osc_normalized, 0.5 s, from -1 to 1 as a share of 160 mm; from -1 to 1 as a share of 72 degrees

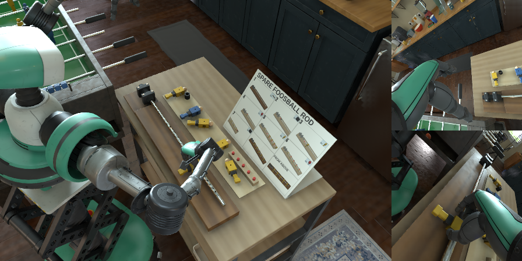R 350 -344 838, 0 -1 -100, 27 96 -1, 28, tips 15 17 124, 15 76 126, 6 43 74, -10 40 66, -22 39 59. L 509 64 1270, 0 0 -100, -100 0 0, 96, tips 15 12 123, 21 -106 124, 4 -106 125, -13 -107 122, -28 -104 102. Base. Camera -204 -790 1890, 51 39 -77, 60 -80 0

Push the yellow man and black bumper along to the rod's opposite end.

[0.355, 0.835, -0.006, 0.000, 0.000, 0.000, 0.42, 0.000, 0.000, 0.000, 0.000, 0.000, 0.000, 0.000, 0.000, 0.000, 0.000, 0.000, 0.000, 0.000, 0.000, 0.000, 0.000, 0.000, 0.000, 0.000, 0.000, 0.000, -1.00, 0.000, 0.000, 0.000, 0.000, 0.000, 0.000, 0.000, 0.000, 0.000, 0.000, 0.000, 0.000, 0.000, 0.000, 0.000, 0.000, 0.000, 0.000]
